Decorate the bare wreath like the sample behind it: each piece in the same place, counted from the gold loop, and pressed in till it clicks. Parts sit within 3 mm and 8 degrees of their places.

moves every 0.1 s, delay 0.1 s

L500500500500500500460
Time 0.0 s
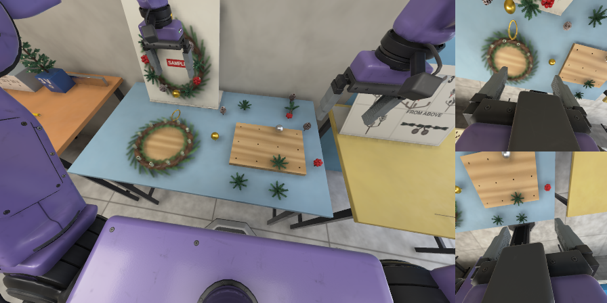C559 R567566313500600500599500487094e616523245 L459572366500600500599500487094e443509284

L501501499500500500460
L503504498500500500466
L508510495
L513516492
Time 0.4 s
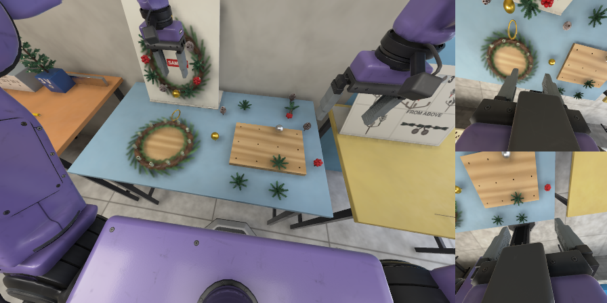C559 R567566313500600500599500487094e616523245 L460573366500600500599500487052e443509284

L521524488
L527531483
L532536481
L534538480
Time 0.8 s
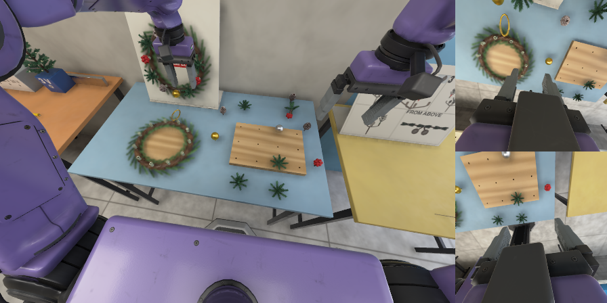C559 R567566313500600500599500487094e616523245 L467581361500600500599500487052e446508282

L535539481
L534540482
L533543483
L530545485
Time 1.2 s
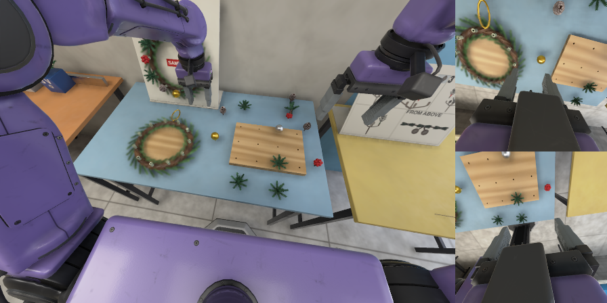C559 R567566313500600500599500487094e615523245 L478594355500600500599500487052e453508281

L525548487
L519550490
L512548493
L505543496
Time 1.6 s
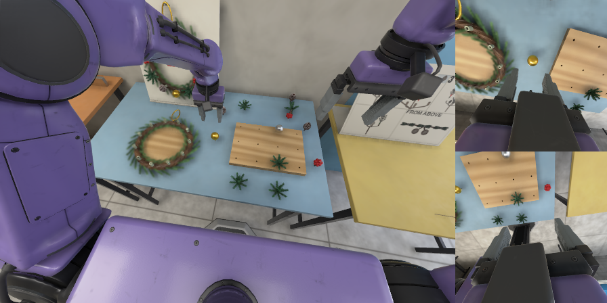C559 R567566313500600500599500487094e615523245 L486611351500600500599500487052e459512284

L501533498
L500523500
L500514500
hold
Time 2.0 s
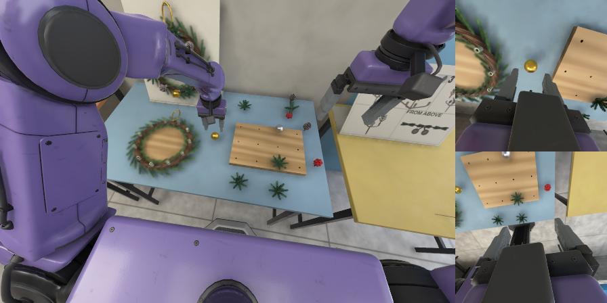C559 R567566313500600500599500487094e616523245 L487622351500600500599500487052e462516288

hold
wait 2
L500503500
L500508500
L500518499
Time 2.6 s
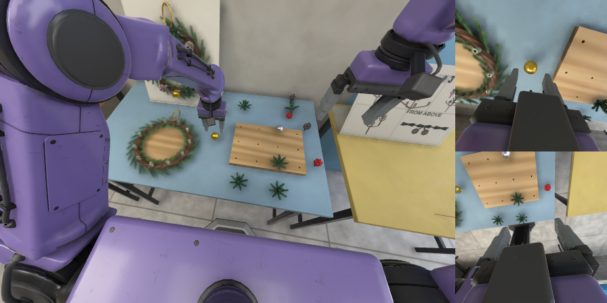C559 R567566313500600500599500487094e616523245 L487623351500600500599500487052e463516289

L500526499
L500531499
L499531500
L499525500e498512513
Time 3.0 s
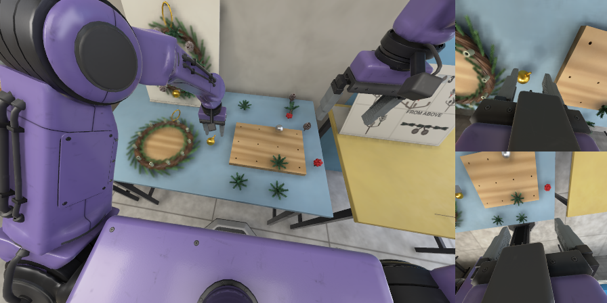C559 R567566313500600500599500487094e616523245 L487630350500600500599500487052e464520292

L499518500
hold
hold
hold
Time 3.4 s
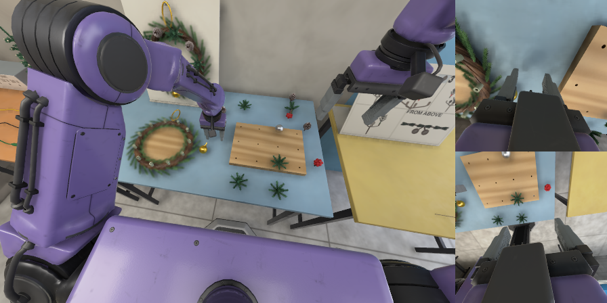C559 R567566313500600500599500487094e616523245 L487637350500600500599500487052e464523296

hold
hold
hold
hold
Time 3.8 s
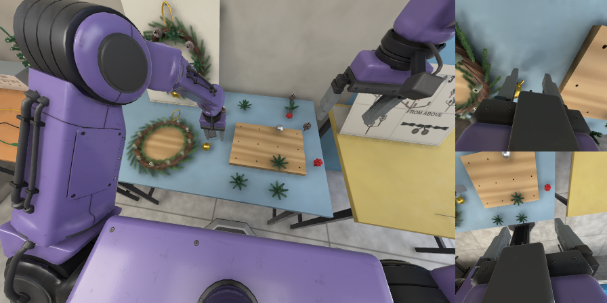C559 R567566313500600500599500487094e615523245 L487637350500600500599500487052e464523296

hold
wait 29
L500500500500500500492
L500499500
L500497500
